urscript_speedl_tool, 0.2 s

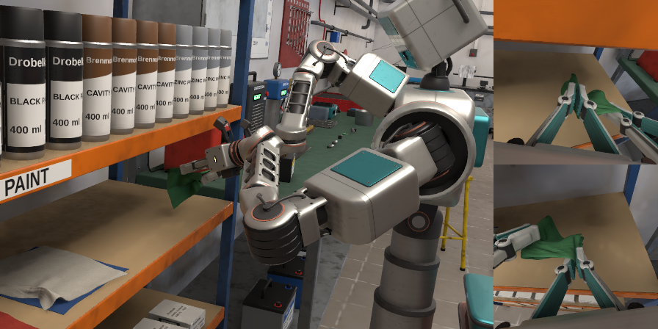R -79 394 1476, -84 53 10, 12 0 99, 3. L -127 354 1409, -72 41 57, 62 0 78, 3. Camera 1424, 2 23 97, 100 -9 0

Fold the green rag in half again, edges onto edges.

speedl(in_tool([-0.084, -0.074, 0.036, 0.05, -0.07, -0.05]), a=5) # right
rq_move(250) # right
speedl(in_tool([0.000, 0.000, 0.000, 0.00, 0.00, 0.00]), a=5) # left
rq_move(255) # left
